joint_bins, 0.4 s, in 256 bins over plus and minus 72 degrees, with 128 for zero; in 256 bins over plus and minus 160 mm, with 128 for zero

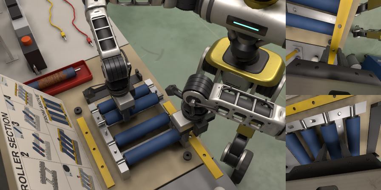R joints 106 52 -113 106 -83 78 81, 434 -234 85, 0 0 -100, -49 -87 0, 39. L joints 86 14 -82 94 87 -98 -39, 412 -5 118, 0 0 -100, -87 49 0, 24. Torso joints 402. Camera 803 134 842, -48 -37 -79, -55 83 -5

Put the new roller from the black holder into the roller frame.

127 128 128 128 127 127 128 68 128 128 128 128 128 128 128 32 128
